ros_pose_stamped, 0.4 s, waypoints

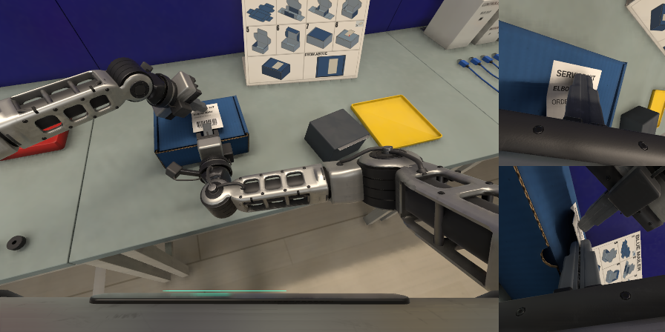R 478 106 100, 96 24 -12, 12 3 99, 0. L 561 131 99, 50 -43 -75, 19 -79 58, 0. Base. Head 0 57. Camera 109 0 503, 54 0 -84, 0 -100 0
right_pose: {position: {x: 0.4777, y: 0.1058, z: 0.1002}, orientation: {x: 0.461, y: 0.590, z: 0.522, w: 0.408}}
right_gripper: {position: 0.0001}
left_pose: {position: {x: 0.5606, y: 0.1314, z: 0.0989}, orientation: {x: 0.921, y: 0.170, z: 0.219, w: 0.274}}
left_gripper: {position: 0.0000}
base: {forward: 0.0000, left: 0.0000, turn_left: 0.000}
head: {pan: 0.001, tilt: 1.001}

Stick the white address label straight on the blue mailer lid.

right_pose: {position: {x: 0.4581, y: 0.0972, z: 0.1073}, orientation: {x: 0.461, y: 0.592, z: 0.522, w: 0.406}}
right_gripper: {position: 0.0117}
left_pose: {position: {x: 0.5603, y: 0.1315, z: 0.0935}, orientation: {x: 0.922, y: 0.171, z: 0.216, w: 0.271}}
base: {forward: 0.0000, left: -0.0001, turn_left: 0.000}
